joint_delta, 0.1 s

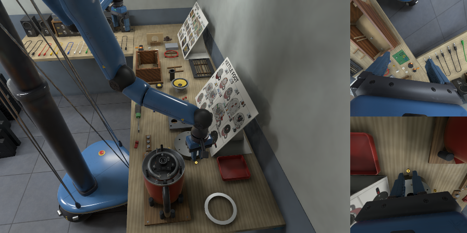R joints 65 12 68 0 -80 -130, 256 -592 67, 0 0 -100, -90 43 0, 22. L joints 12 18 97 0 -114 -3, 520 309 271, 0 0 -100, -16 99 0, 94. Torso joints 827. Base. Camera -184 -921 841, 49 51 -70, 72 -69 0

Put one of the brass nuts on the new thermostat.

R499502484501518500500 L501500500500500500500 B500500500
